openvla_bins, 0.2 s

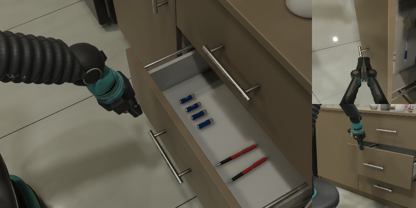R -49 14 877, 36 37 86, 85 -51 -14, 0. Camera 938, -7 -56 -83

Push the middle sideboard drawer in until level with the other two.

135 150 123 141 148 111 0
